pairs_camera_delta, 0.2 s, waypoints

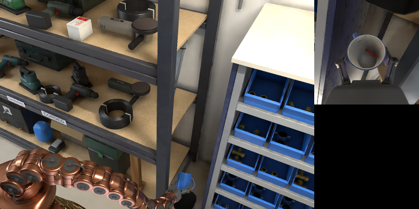R 149 455 1632, 57 -27 78, -82 -4 58, 77. Camera 1919, 1 -74 -67

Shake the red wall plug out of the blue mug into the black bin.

position x=+1 y=-5 z=-5 rotation rx=+0.7 ry=-0.2 rz=+0.2 grip=-9
